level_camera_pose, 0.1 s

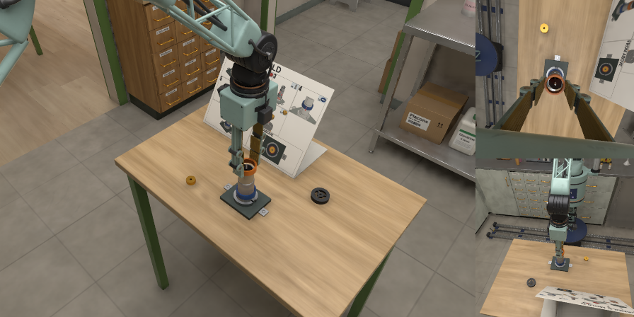R 28 734 748, 0 100 0, 68 0 73, 54. Camera 897, 0 69 72, 100 0 0
R507683437500600500568500573054

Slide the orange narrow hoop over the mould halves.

R507684437500600500568500573048
